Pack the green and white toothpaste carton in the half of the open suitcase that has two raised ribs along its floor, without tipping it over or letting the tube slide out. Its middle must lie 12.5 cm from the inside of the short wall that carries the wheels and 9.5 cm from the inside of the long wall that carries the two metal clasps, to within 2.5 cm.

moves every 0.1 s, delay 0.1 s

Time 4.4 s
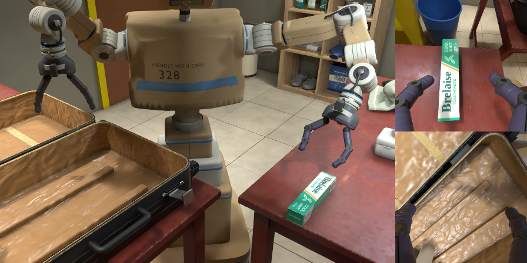C529 R406612490500600500600500509126t500426646i500574647e383540541 L579638464448573456424484563080t500549646i500452646e618573553

hold
hold
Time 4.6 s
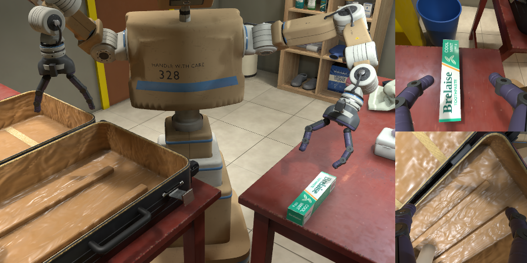C529 R406612490500600500600500509126t500426646i500574647e383540541 L579639464448573456424485564080t500549646i500452646e618572553

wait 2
R499498502 L499497502
hold
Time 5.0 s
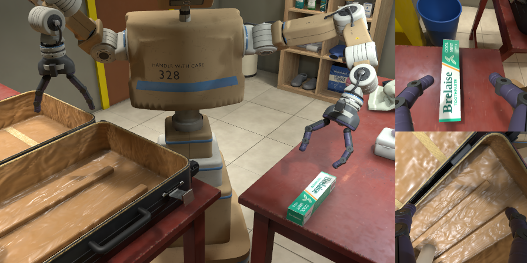C529 R406612490500600500600500509126t500426646i500574647e383540541 L579639464448573456424485564080t500549646i500452646e618573553

L499497502
hold
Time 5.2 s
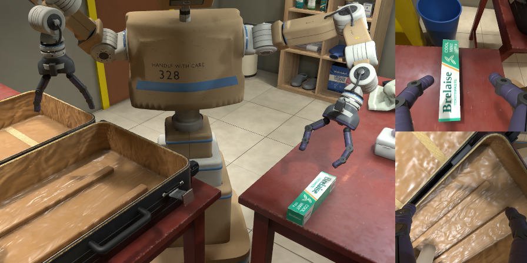C529 R406612490500600500600500509126t500426646i500574647e383540541 L579638464448573456424485564080t500549646i500452646e619572553

hold
L498503498t500494500i500505500
L497509495
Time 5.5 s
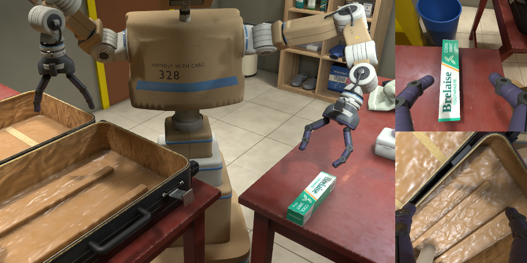C529 R406612490500600500600500509126t500426646i500574647e383540541 L579638464448573456424485564080t500549646i500452646e619572553

L496517490i500505500
L496523486500499500500i500504500
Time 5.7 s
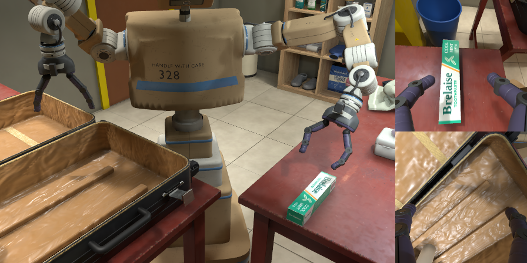C529 R406612490500600500600500509126t500426646i500574647e383540541 L579640463448573456424485564073t500545646i500455646e618573552

L495528485t500498500i500505500
L495529487t500492499i500513499
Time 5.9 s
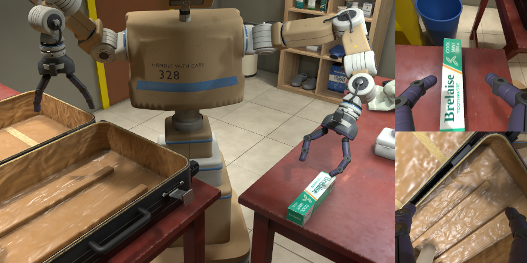C529 R406612490500600500600500509126t500426646i500574647e383540541 L578645460448573456424484563069t500543646i500457646e616576548

L495527490t500497500i500505500
L495524493t500501500i500498500
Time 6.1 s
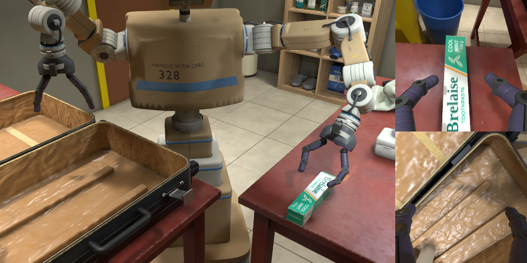C529 R406612490500600500600500509126t500426646i500574647e383540541 L577652457448573456424484563063t500541646i500461646e614579544

L496520496t500503500
L497515498t500502500
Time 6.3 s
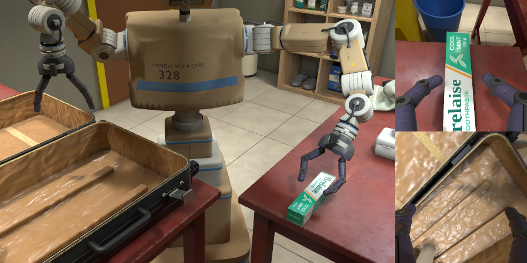C529 R406612490500600500600500509126t500426646i500574647e383540541 L576658455448573456424484563058t500539646i500464646e613583541

L498510500
L498506500
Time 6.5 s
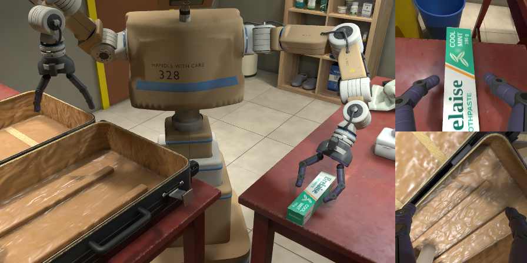C529 R406612490500600500600500509126t500426646i500574647e383540541 L575661454448573456424484563064t500541646i500460646e612585539

hold
L499499501
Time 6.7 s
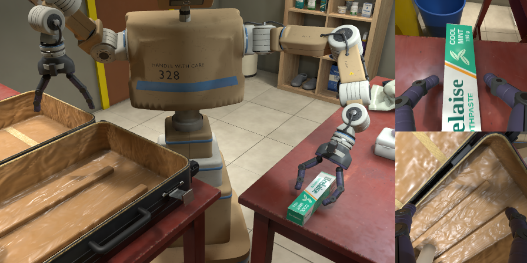C529 R406612490500600500600500509126t500426646i500574647e383540541 L575663454448573456424484563064t500541646i500460646e612586539

hold
Lt500495500i500505500
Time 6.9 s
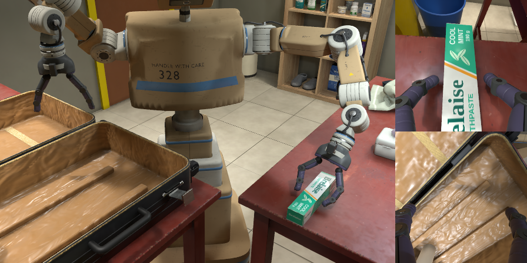C529 R406612490500600500600500509126t500426646i500574647e383540541 L575663454448573455424484563065t500541646i500460646e612586539

hold
Lt500495500
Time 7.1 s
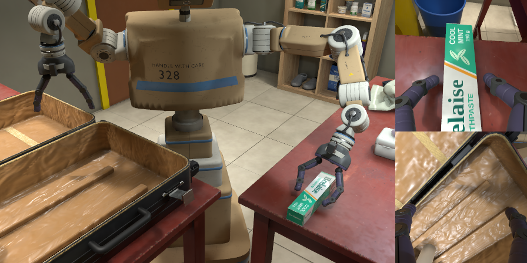C529 R406612490500600500600500509126t500426646i500574647e383540541 L575663454448573455424484563061t500539646i500461646e612586539

Lt500495500i500505500
Lt500495500i500505500
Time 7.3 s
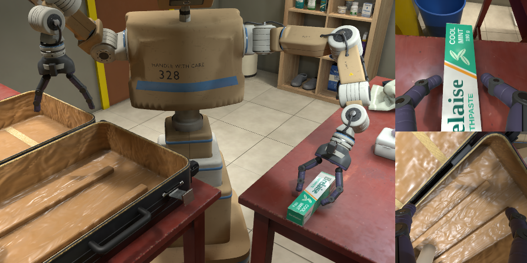C529 R406612490500600500600500509126t500426646i500574647e383540541 L575663454448573455424484563055t500536646i500464646e612586539

Lt500495500
Lt500495500i500505500
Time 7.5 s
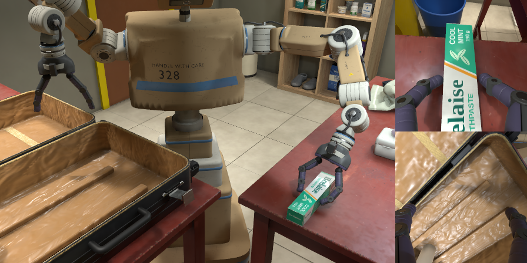C529 R406612490500600500600500509126t500426646i500574647e383540541 L575663454448573455424484563049t500533646i500467646e612586539

Lt500495500i500505500
Lt500495500i500499500
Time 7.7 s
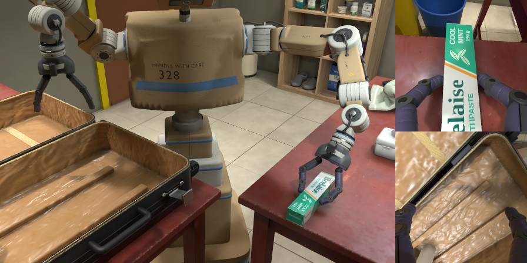C529 R406612490500600500600500509126t500426646i500574647e383540541 L575663454448573455424484563045t500530646i500468646e612586539

Lt500498500i500499500
L499497501t500494498i500510498
L500494501t500489497i500521495
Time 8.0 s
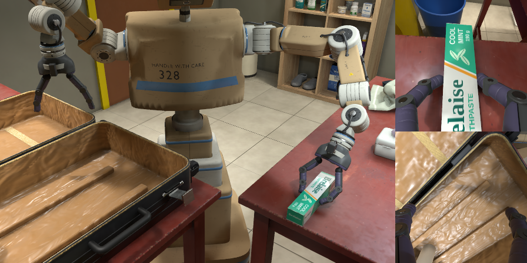C529 R406612490500600500600500509126t500426646i500574647e383540541 L575663454448573455424484563044t500528646i500467647e612586539

L499488501t500484495i500527492
L498481501
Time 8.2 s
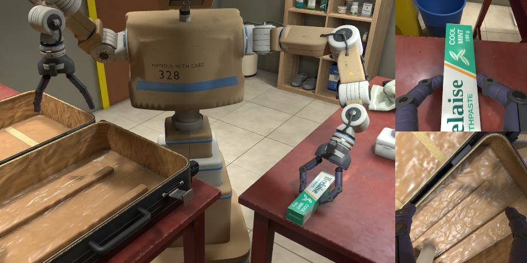C529 R406612490500600500600500509126t500426646i500574647e383540541 L575663454448573455424484563041t500527646i500470646e612586539

L495477501t500483495i500525492
L492475501
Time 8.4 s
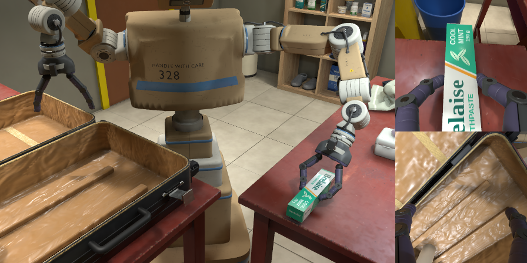C529 R406612490500600500600500509126t500426646i500574647e383540541 L575659454448573455424484563038t500527646i500472646e612584540

L491478501
L493484501
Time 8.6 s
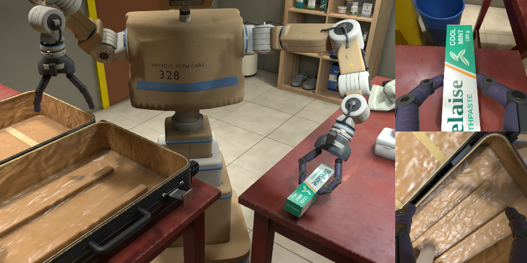C529 R406612490500600500600500509126t500426646i500574647e383540541 L573655454448573455424485563038t500526646i500471646e612581541

L496491501
hold
